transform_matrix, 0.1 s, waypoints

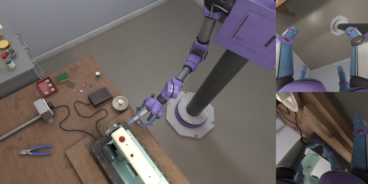R 660 -286 48, 73 -25 -64, 32 95 1, 16, tips 0 -18 178, 129 0 171, 0 18 178, -136 0 166. L 329 363 560, 0 0 -100, 0 -100 0, 195, tips 0 110 179, 110 0 179, 0 -110 179, -110 0 179. Camera 1045 -140 1174, -43 -21 -88, -55 83 7
right matrix: -0.603 0.324 0.729 0.660 0.211 0.946 -0.246 -0.286 -0.769 0.005 -0.639 0.048; gripper: 0.016; thumb: 0.000 -0.018 0.178; index: 0.129 0.000 0.171; middle: 0.000 0.018 0.178; ring: -0.136 0.000 0.166
left matrix: 1.000 0.000 0.000 0.329 0.000 -1.000 0.000 0.363 0.000 0.000 -1.000 0.560; gripper: 0.195; thumb: 0.000 0.110 0.179; index: 0.110 0.000 0.179; middle: 0.000 -0.110 0.179; ring: -0.110 0.000 0.179

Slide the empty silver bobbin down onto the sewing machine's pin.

right matrix: -0.609 0.324 0.724 0.660 0.214 0.946 -0.243 -0.286 -0.764 0.007 -0.645 0.050; gripper: 0.001; thumb: 0.000 -0.014 0.177; middle: 0.000 0.013 0.176; ring: -0.135 0.000 0.167
